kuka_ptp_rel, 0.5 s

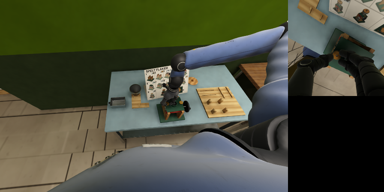R joints 88 55 -113 136 -73 -18 -122, 475 -276 181, -1 0 -100, 35 -94 0, 14, tips 0 -19 176, 15 18 178, -15 18 178. Torso joints 923. Base. Camera 125 -22 892, 53 -11 -84, -20 -98 0

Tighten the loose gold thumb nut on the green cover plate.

PTP_REL {A1 1.06, A2 -0.19, A3 -1.30, A4 0.21, A5 0.62, A6 0.02, A7 -30.23}
GRIP(12.7)
SET_thumb({thumb_x 0.0, thumb_y -0.6, thumb_z 0.6})
SET_index({index_x 0.0, index_y 0.1, index_z 0.1})
SET_middle({middle_x 0.0, middle_y -0.1, middle_z 0.5})
SET_torso({t1 -1.7})
